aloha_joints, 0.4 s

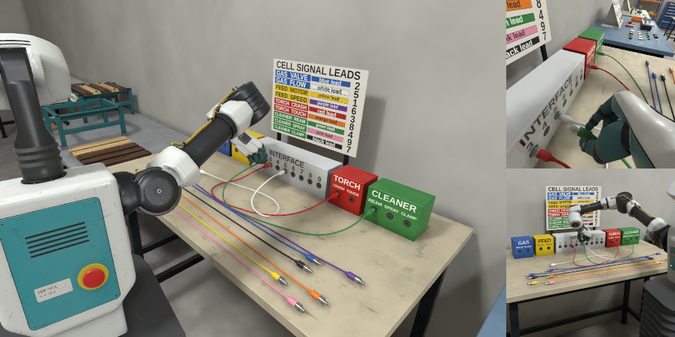R joints -17 118 72 -95 99 -13, 345 -663 108, 9 -49 -87, -98 -18 0, 4, tips 16 34 124, 16 60 126, 7 45 65, -10 42 58, -21 41 53. Torso joints 217. Base. Camera -575 -31 587, 76 -49 -42, -54 -84 1
[-0.291, 2.067, 1.259, -1.661, 1.720, -0.233, 0.04, 0.016, 0.034, 0.124, 0.016, 0.060, 0.126, 0.007, 0.045, 0.065, -0.010, 0.042, 0.058, -0.021, 0.041, 0.053, 0.217, 0.000, 0.000, 0.000]

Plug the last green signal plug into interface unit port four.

[-0.333, 2.061, 1.242, -1.659, 1.676, -0.238, 0.00, 0.016, 0.039, 0.123, 0.017, 0.055, 0.124, 0.006, 0.044, 0.066, -0.010, 0.042, 0.058, -0.021, 0.041, 0.053, 0.217, 0.000, 0.000, 0.000]
